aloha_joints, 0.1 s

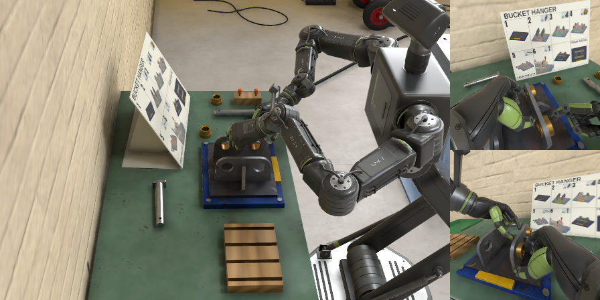R joints 69 54 -88 133 9 -45 121, 439 -31 949, 20 73 -65, 97 -3 25, 31, tips 15 15 124, 16 78 125, 6 43 74, -10 41 66, -21 40 59. L joints 79 38 -77 112 54 -63 89, 512 22 968, 0 -50 -86, -100 -2 1, 29, tips 15 -16 124, 14 -77 125, 6 -43 74, -10 -40 66, -21 -39 59. Torso joints 375. Base. Camera 646 1501 2072, -4 -79 -61, -100 3 3
[1.381, 0.670, -1.347, 1.954, 0.937, -1.107, 1.549, 0.30, 0.015, -0.016, 0.124, 0.014, -0.077, 0.125, 0.006, -0.043, 0.074, -0.010, -0.040, 0.066, -0.021, -0.039, 0.059, 1.198, 0.943, -1.536, 2.329, 0.152, -0.789, 2.113, 0.32, 0.015, 0.015, 0.124, 0.016, 0.078, 0.125, 0.006, 0.043, 0.074, -0.010, 0.041, 0.066, -0.021, 0.040, 0.059, 0.375, 0.000, 0.000, 0.000]

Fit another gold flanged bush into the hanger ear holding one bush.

[1.381, 0.672, -1.346, 1.955, 0.938, -1.107, 1.548, 0.30, 0.015, -0.015, 0.124, 0.014, -0.077, 0.125, 0.006, -0.044, 0.073, -0.010, -0.040, 0.065, -0.021, -0.039, 0.059, 1.196, 0.973, -1.534, 2.333, 0.158, -0.763, 2.105, 0.32, 0.015, 0.014, 0.124, 0.016, 0.079, 0.126, 0.006, 0.043, 0.074, -0.010, 0.041, 0.065, -0.021, 0.040, 0.059, 0.375, 0.000, 0.000, 0.000]
